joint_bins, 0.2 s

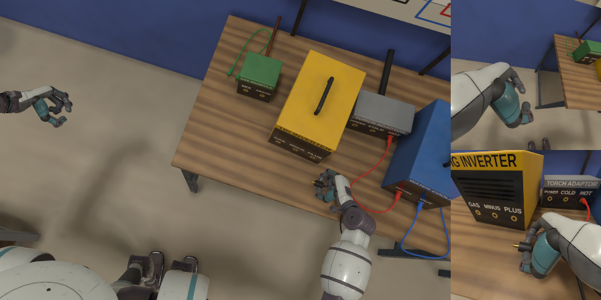R joints -13 47 24 91 84 -50 -2, 490 -613 21, 15 51 -85, 96 -27 1, 8, tips 23 36 133, 29 74 136, 9 56 80. L joints 23 53 0 116 77 -88 50, 542 319 269, -28 -61 -74, -91 -7 40, 13, tips 24 -35 133, 26 -82 135, 9 -55 93. Torso joints 559. Base. Camera 195 -239 1381, 27 1 -96, 14 -99 3

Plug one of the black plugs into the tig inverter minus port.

120 130 132 143 106 132 172 0 128 127 129 128 130 129 128 128 127 128 128 128 128 128 128 128 28 128 128 128 128 128 128 128 128 128 128 128 128 128
